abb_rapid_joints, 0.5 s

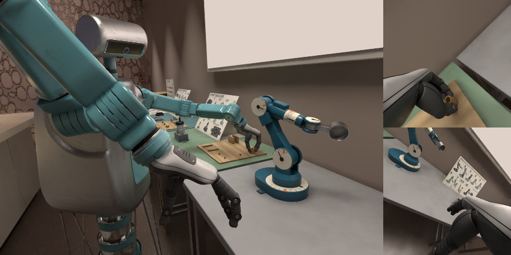R joints 15 147 -44 136 22 1 105, 347 -434 1023, 0 0 -100, 100 0 0, 96, tips 15 -12 123, 21 106 124, 4 106 125. L joints 71 43 -70 87 37 -72 65, 620 292 881, 0 0 -100, -94 -34 0, 16, tips 15 -28 125, 21 -59 126, 4 -60 125. Torso joints 289. Base. Camera 359 -775 1264, -3 97 -23, 100 2 -7
T_ROB_R: MoveAbsJ [15.4,146.7,-44.3,135.9,21.6,0.8,105.2], vmax, fine, tool0;
T_ROB_R: g_MoveTo 96.0;
T_ROB_R: Set_thumb [15.0,-11.9,123.1];
T_ROB_R: Set_index [21.2,105.6,124.3];
T_ROB_R: Set_middle [4.0,106.2,125.3];
T_ROB_L: MoveAbsJ [70.7,43.5,-69.7,86.9,37.2,-72.0,65.0], vmax, fine, tool0;
T_ROB_L: g_MoveTo 16.1;
T_ROB_L: Set_thumb [15.3,-28.4,124.6];
T_ROB_L: Set_index [20.8,-59.2,125.6];
T_ROB_L: Set_middle [4.1,-60.0,125.2];
Set_torso [288.8];
Set_base [0.0,0.0,0.0];

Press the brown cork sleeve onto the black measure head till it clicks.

T_ROB_L: MoveAbsJ [72.7,44.1,-68.4,88.7,39.0,-75.1,63.9], vmax, fine, tool0;
T_ROB_L: g_MoveTo 0.5;
T_ROB_L: Set_thumb [16.1,-37.6,122.1];
T_ROB_L: Set_index [21.0,-53.4,123.6];
T_ROB_L: Set_middle [4.0,-56.4,123.9];
Set_base [-0.1,0.2,0.0];
